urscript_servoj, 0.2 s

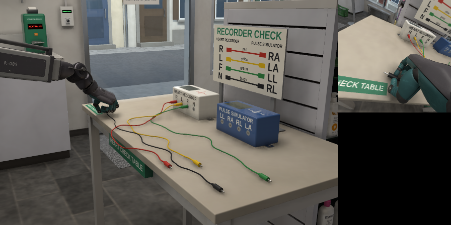R joints -25 76 17 -23 -41 60, 612 233 843, 7 24 -97, 95 -30 0, 0, tips 18 36 104, 19 58 104, 7 34 82, -8 30 74, -17 31 65. Torso joints 655. Base. Camera 173 -1234 1270, 43 86 -27, 89 -45 0
servoj([-0.4342, 1.3242, 0.017, -0.3953, -0.7227, 1.0479])
rq_move(255)
set_thumb([0.018, 0.036, 0.104])
set_index([0.019, 0.058, 0.104])
set_middle([0.007, 0.034, 0.082])
set_ring([-0.008, 0.030, 0.074])
set_little([-0.017, 0.031, 0.065])
set_torso([0.655])
set_base([0.000, 0.000, 0.0000])

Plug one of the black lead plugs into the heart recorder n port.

servoj([-0.4147, 1.3705, 0.018, -0.3619, -0.7582, 0.9962])
set_thumb([0.018, 0.038, 0.102])
set_index([0.020, 0.055, 0.102])
set_middle([0.007, 0.032, 0.078])
set_ring([-0.008, 0.029, 0.070])
set_little([-0.016, 0.030, 0.061])
set_base([0.000, 0.000, 0.0002])
